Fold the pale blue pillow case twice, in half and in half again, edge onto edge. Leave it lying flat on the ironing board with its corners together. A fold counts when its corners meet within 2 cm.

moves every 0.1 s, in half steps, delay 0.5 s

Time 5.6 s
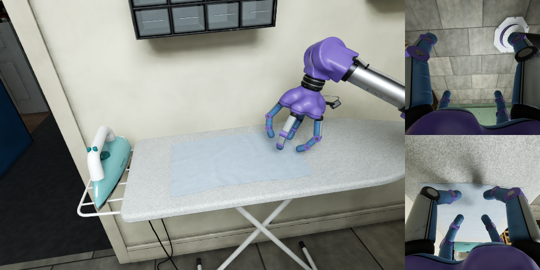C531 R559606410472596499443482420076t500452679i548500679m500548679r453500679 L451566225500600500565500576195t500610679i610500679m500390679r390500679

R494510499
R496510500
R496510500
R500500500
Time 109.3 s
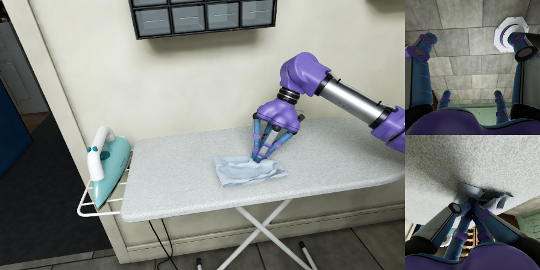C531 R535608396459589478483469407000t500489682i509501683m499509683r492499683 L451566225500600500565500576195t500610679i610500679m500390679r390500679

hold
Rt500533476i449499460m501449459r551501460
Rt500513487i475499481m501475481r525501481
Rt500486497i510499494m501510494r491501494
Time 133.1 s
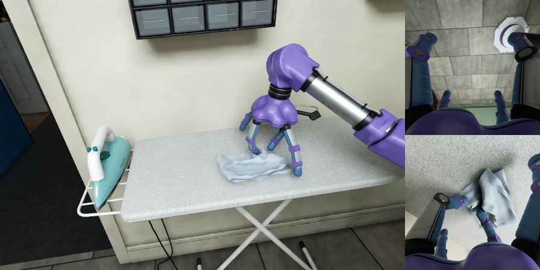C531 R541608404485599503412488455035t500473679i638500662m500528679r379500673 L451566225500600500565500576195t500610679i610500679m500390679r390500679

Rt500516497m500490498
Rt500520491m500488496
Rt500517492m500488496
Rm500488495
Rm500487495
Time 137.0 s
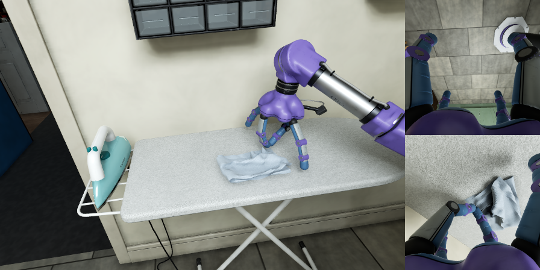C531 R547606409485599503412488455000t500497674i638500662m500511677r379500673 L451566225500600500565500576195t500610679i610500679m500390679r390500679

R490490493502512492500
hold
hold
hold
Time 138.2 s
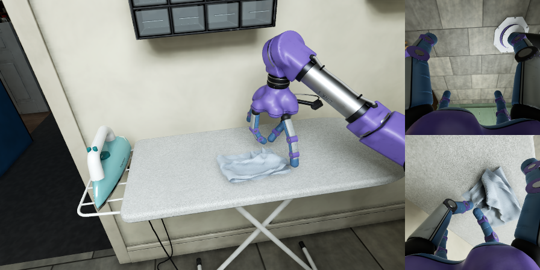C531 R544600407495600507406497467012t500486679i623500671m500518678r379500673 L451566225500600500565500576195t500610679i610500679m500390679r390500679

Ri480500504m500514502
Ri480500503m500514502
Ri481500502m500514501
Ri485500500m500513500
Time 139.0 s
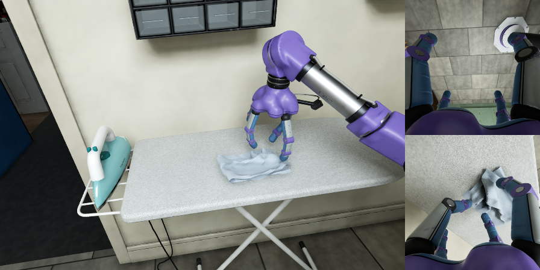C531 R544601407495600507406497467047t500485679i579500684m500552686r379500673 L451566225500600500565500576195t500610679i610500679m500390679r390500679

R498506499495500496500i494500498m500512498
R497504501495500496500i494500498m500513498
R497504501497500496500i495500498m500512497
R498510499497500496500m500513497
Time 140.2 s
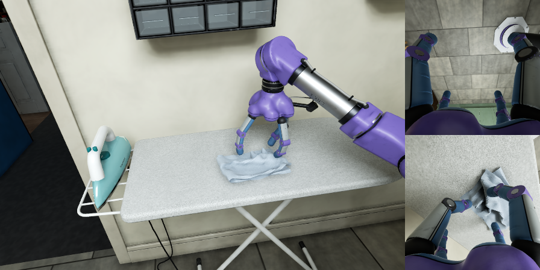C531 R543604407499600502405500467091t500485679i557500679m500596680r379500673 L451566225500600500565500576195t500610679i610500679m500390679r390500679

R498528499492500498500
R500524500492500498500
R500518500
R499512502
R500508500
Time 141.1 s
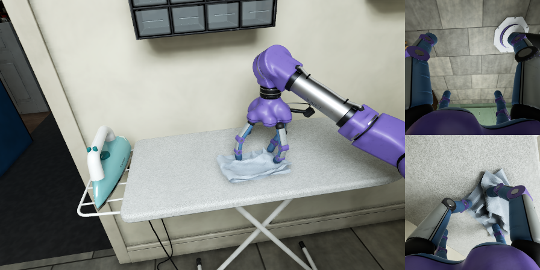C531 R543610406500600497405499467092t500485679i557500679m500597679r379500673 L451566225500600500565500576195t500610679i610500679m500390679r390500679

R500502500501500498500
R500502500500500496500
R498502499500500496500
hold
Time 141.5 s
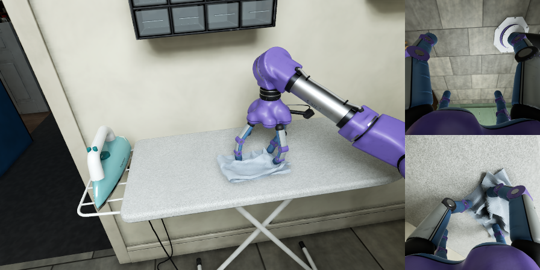C531 R543611407500600497405499467092t500486679i557500679m500597679r379500673 L451566225500600500565500576195t500610679i610500679m500390679r390500679

hold
hold
Rt500489499
hold
Rt500488499
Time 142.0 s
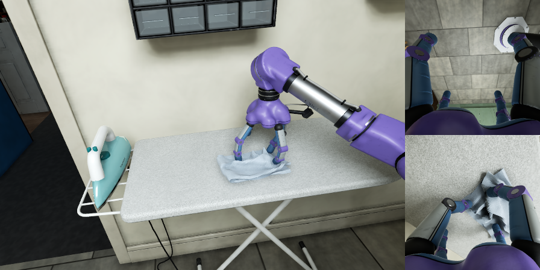C531 R543611406502600497405501467092t500486679i557500679m500597679r379500673 L451566225500600500565500576195t500610679i610500679m500390679r390500679

Rt500489501
hold
hold
hold
hold
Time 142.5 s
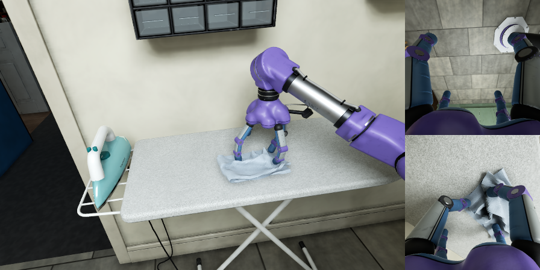C531 R543611406502600497405501467099t500478678i557500679m500597679r379500673 L451566225500600500565500576195t500610679i610500679m500390679r390500679

hold
R501498498510500498500
R501496498517500497500
R501496498513500495500
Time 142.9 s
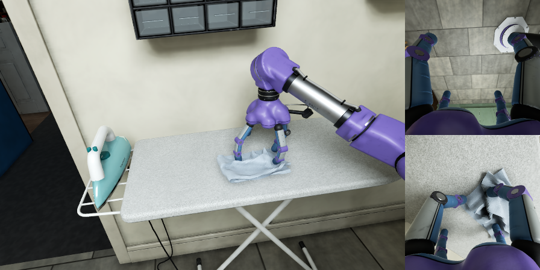C531 R543611406502600497405501467110t500467679i557500679m500597679r379500673 L451566225500600500565500576195t500610679i610500679m500390679r390500679

hold
hold
hold
hold
R500500500500500500500t500512501
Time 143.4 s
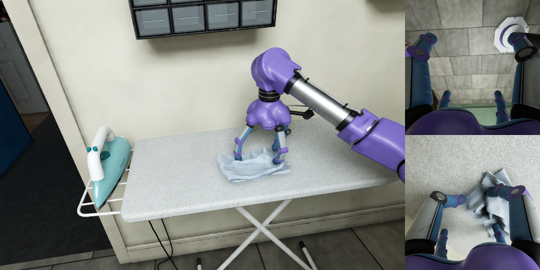C531 R543610406504600504405505468111t500467679i557500679m501597679r379500673 L451566225500600500565500576195t500610679i610500679m500390679r390500679

hold
Rt500514500
Rt500507499
hold
hold
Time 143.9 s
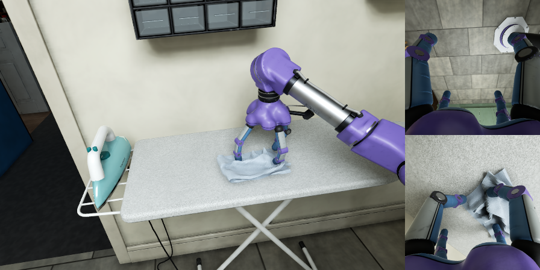C531 R543610406504600504406505468109t500469679i557500679m501598679r379500673 L451566225500600500565500576195t500610679i610500679m500390679r390500679

hold
hold
hold
R501506503490500502500
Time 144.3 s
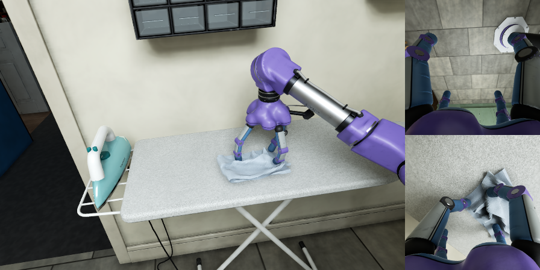C531 R543610406504600504406505468096t500482679i557500679m501598679r379500673 L451566225500600500565500576195t500610679i610500679m500390679r390500679

R501510503482500505500
R503508504485500504500
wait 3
R498504499504500502500
R498504499505500503500
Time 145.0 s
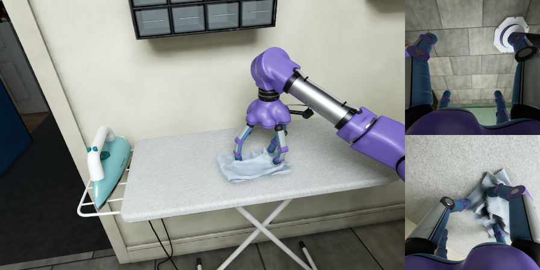C531 R543611407502600496405500467095t500483679i557500679m500597679r379500673 L451566225500600500565500576195t500610679i610500679m500390679r390500679

R501504498505500503500
hold
hold
hold
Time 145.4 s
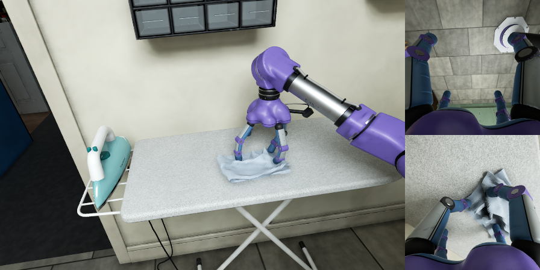C531 R543611407501600495405500467095t500483679i557500679m500597679r379500673 L451566225500600500565500576195t500610679i610500679m500390679r390500679

Ri516500500
hold
Ri516500500
Ri512500500
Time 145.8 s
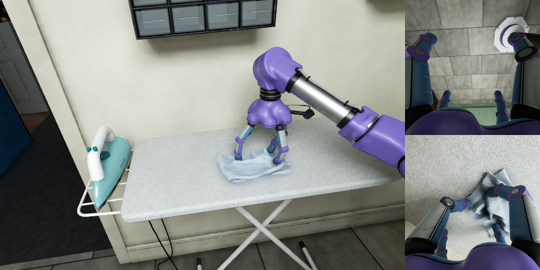C531 R543611407500600498405500467095t500483679i557500679m500597679r379500673 L451566225500600500565500576195t500610679i610500679m500390679r390500679

hold
hold
R498504499
hold
hold
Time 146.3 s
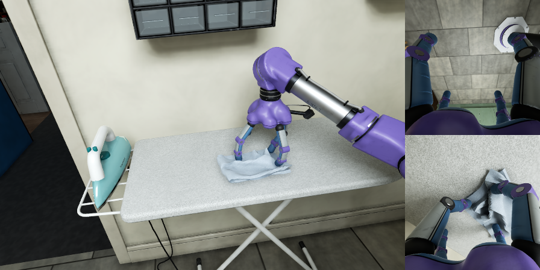C531 R543611407500600498405500467094t500483679i571500679m500597679r379500673 L451566225500600500565500576195t500610679i610500679m500390679r390500679

hold
R500500500
R500494500
R500484500
R500472500
R499460497507500503500
R499456497515498505500
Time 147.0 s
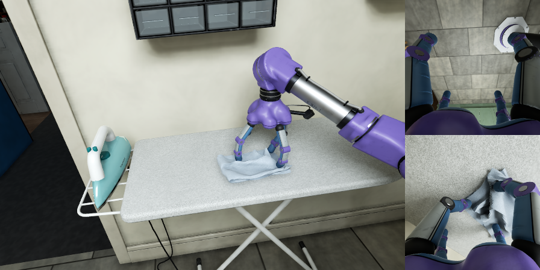C531 R543611407500600498405500467094t500483679i575500679m500597679r379500673 L451566225500600500565500576195t500610679i610500679m500390679r390500679

R501472494513492504500
R500490496504492502500
hold
hold
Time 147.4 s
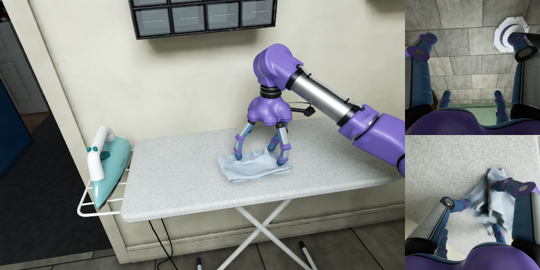C531 R543607407500600499405499467095t500483679i576500679m500597679r379500673 L451566225500600500565500576195t500610679i610500679m500390679r390500679

R499498493502486501500
R499498488503474504500
R499498484503468504500
R500498487501468503500
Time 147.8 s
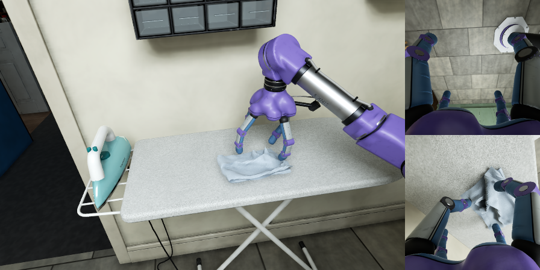C531 R543602406497600506407499464095t500483679i576500679m500597679r379500673 L451566225500600500565500576195t500610679i610500679m500390679r390500679

R499498484501466503500
R499500484503464504500
R499500484503462504500
R499502484502462505500
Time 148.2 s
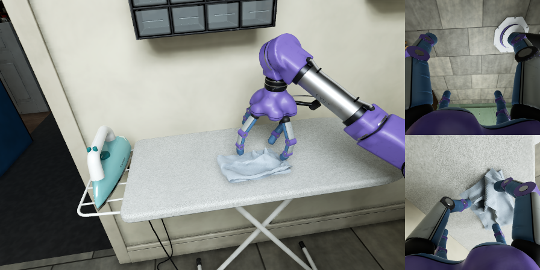C531 R543602404495600506412499453095t500483679i576500679m500597679r379500673 L451566225500600500565500576195t500610679i610500679m500390679r390500679

R499500484502462505500
R499500484503466504500
R499500488501478503500
hold
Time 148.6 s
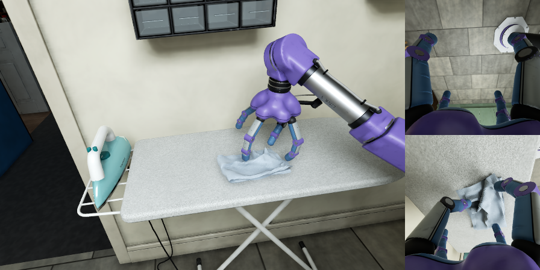C531 R542601401491599506427498431095t500483679i576500679m500597679r379500673 L451566225500600500565500576195t500610679i610500679m500390679r390500679

hold
hold
Rt500489500i513500500m500489501
Rt500489499i517500499m500481503
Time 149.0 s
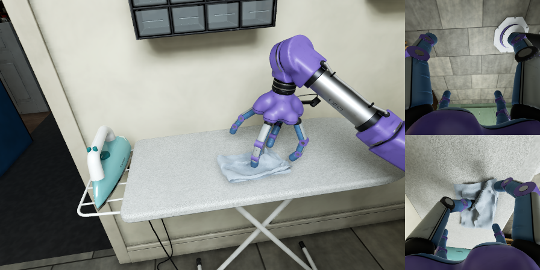C531 R542601398487599505447498415095t500483679i576500679m500597679r379500673 L451566225500600500565500576195t500610679i610500679m500390679r390500679

Rt500489498i519500497m500481502
Rt500487499i519500496m500481501
Rt500484501i519500495m500484500
Rt500483502i519500495m500487499
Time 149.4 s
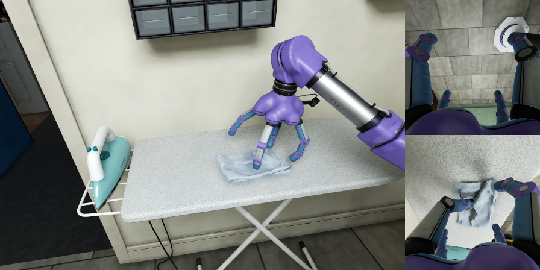C531 R542602397486599505449497414095t500481679i579500679m500596679r379500673 L451566225500600500565500576195t500610679i610500679m500390679r390500679

Rt500489501i519500493m500490498
Ri518500492
Ri515500494
Ri510500496
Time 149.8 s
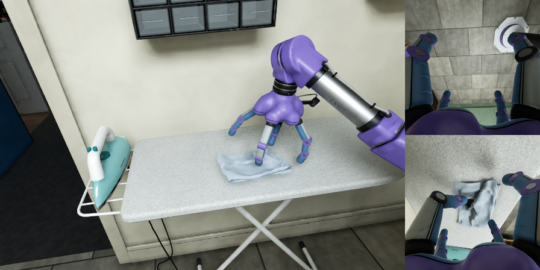C531 R542602397486599505449497414089t500464678i602500676m500572681r379500673 L451566225500600500565500576195t500610679i610500679m500390679r390500679

Ri508500497
Ri507500497
Ri507500497
R501508498i507500496
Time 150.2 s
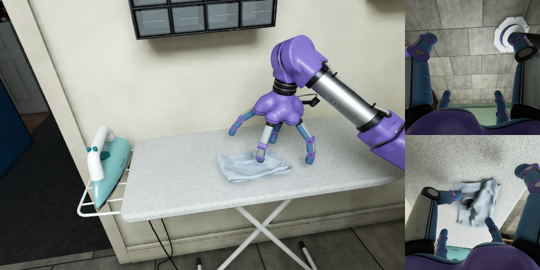C531 R542602397486599505449497414090t500453679i624500668m500563679r379500673 L451566225500600500565500576195t500610679i610500679m500390679r390500679

R502524496i505500497
R503534495500498496500
R503536495498496490500
R500530496497494488500
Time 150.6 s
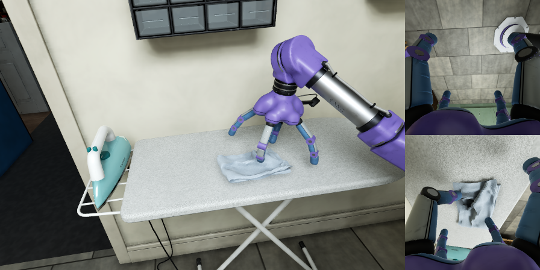C531 R542602397486599505449497414090t500453679i634500664m500562679r379500673 L451566225500600500565500576195t500610679i610500679m500390679r390500679

R496522498497496488500
R498516499500500491500
R500512500
hold
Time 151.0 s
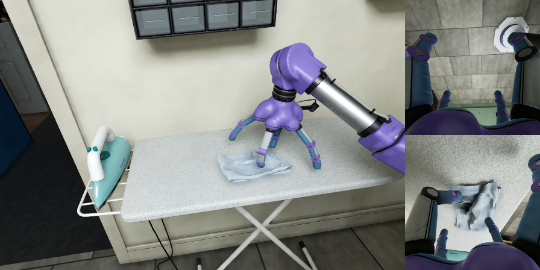C531 R542608396490599504450498414090t500453679i638500662m500562679r379500673 L451566225500600500565500576195t500610679i610500679m500390679r390500679

R502504501
hold
hold
Rt500482500
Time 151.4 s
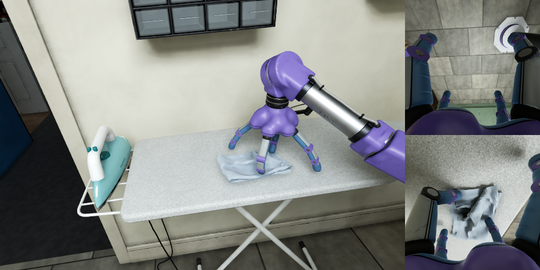C531 R542611396495600503451500413090t500453679i638500662m500562679r379500673 L451566225500600500565500576195t500610679i610500679m500390679r390500679

R500504500
Rt500485500
hold
R502502501501500498500
hold
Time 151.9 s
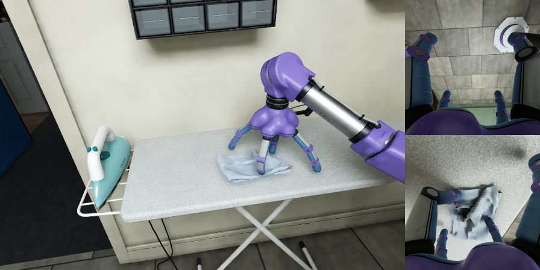C531 R542611396495600503451500413093t500450679i638500662m500562679r379500673 L451566225500600500565500576195t500610679i610500679m500390679r390500679

hold
hold
hold
R500498500
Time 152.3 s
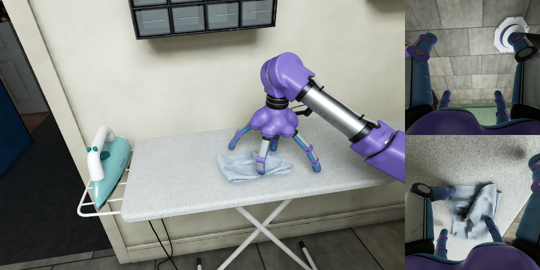C531 R542611396495600502451500413107t500436679i638500662m500562678r379500673 L451566225500600500565500576195t500610679i610500679m500390679r390500679

R500492500
R500482500505504504500
R499472497506506510500
R492470494
R486476493
hold
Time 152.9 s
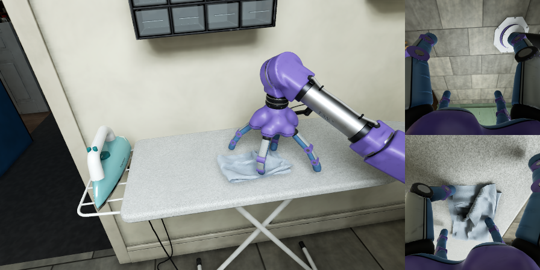C531 R542611396496600502451500413107t500435679i638500662m500562679r379500673 L451566225500600500565500576195t500610679i610500679m500390679r390500679

R496496498
hold
hold
R478496494500512500500
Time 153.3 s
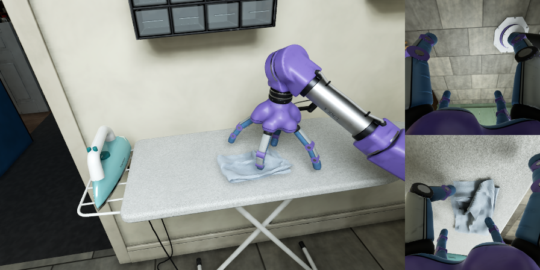C531 R540605395492599505449500414107t500435679i638500662m500562679r379500673 L451566225500600500565500576195t500610679i610500679m500390679r390500679

R459492489500526500500
R449492486500532500500
R455496487500530500500
R473498491500518500500
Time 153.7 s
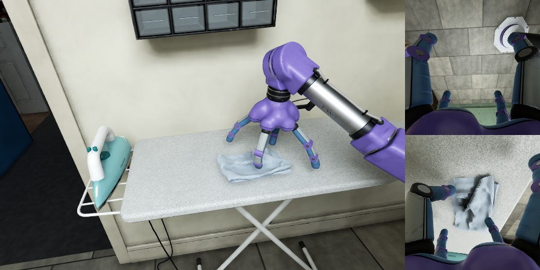C531 R540605395492600505449500414107t500435679i638500662m500562679r379500673 L451566225500600500565500576195t500610679i610500679m500390679r390500679

R490498497
hold
hold
hold
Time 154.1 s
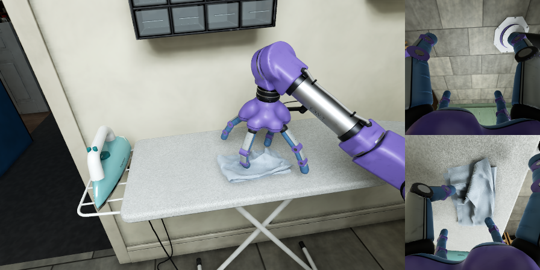C531 R531604393493600506432500426107t500435679i638500662m500562679r379500673 L452566225500600500565500576195t500610679i610500679m500390679r390500679

R500518500
R498532499
R497536501497504496500
R498526504495506493500
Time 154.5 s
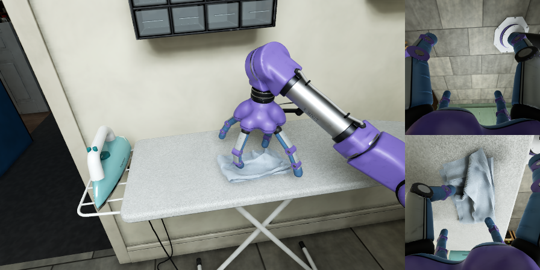C531 R530603392493600507430500428107t500435679i638500662m500562679r379500673 L451566225500600500565500576195t500610679i610500679m500390679r390500679

R500518504
R501512503
R504508502500500500500
R502506501
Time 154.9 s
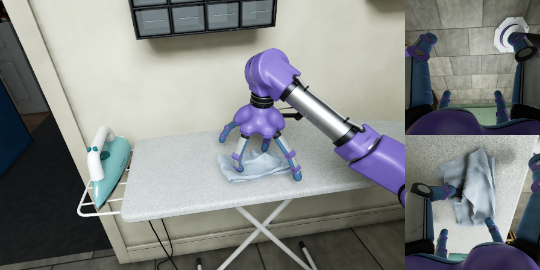C531 R530608392494600507430500428107t500435679i638500662m500562679r379500673 L451566225500600500565500576195t500610679i610500679m500390679r390500679

hold
hold
hold
Rt500482500
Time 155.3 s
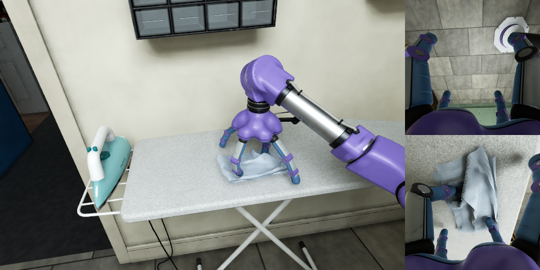C531 R530611393497600504429500430108t500435679i638500662m500563679r379500673 L451566225500600500565500576195t500610679i610500679m500390679r390500679

hold
hold
hold
hold
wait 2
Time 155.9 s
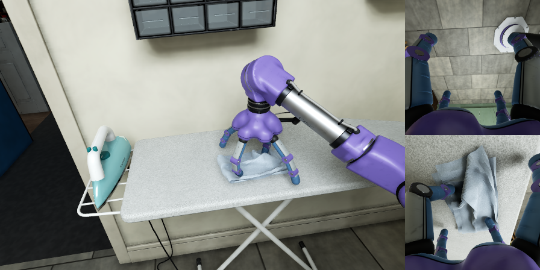C531 R530611393496600504429500430119t500424679i638500662m500563679r379500673 L451566225500600500565500576195t500610679i610500679m500390679r390500679

hold
hold
hold
hold
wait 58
